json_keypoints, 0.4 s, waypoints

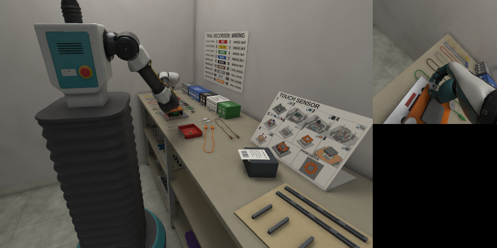R 489 -343 87, 0 1 -100, 92 40 0, 17, tips 16 30 124, 25 61 126, 6 62 125, -10 43 56, -22 42 51. Base. Camera -892 -301 534, 90 -13 -41, -15 -99 -1
{"arm": {"points": [489.2, -343.7, 207.1, 471.7, -350.1, 87.2, 505.6, -335.5, 87.1], "thumb": [15.8, 29.6, 124.2], "index": [24.7, 60.8, 125.9], "middle": [6.0, 62.2, 124.9], "ring": [-10.2, 42.7, 56.1], "little": [-22.1, 42.2, 51.0]}, "base": [0.0, 0.0, 0.000]}

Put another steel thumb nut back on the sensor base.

{"arm": {"points": [489.5, -343.1, 201.9, 479.0, -347.6, 81.9, 499.2, -338.8, 81.9], "thumb": [16.8, 45.6, 119.2], "index": [22.7, 51.9, 123.0], "middle": [5.7, 54.4, 121.4], "ring": [-10.6, 42.2, 55.9], "little": [-21.5, 41.8, 50.9]}, "base": [0.0, -0.1, 0.000]}
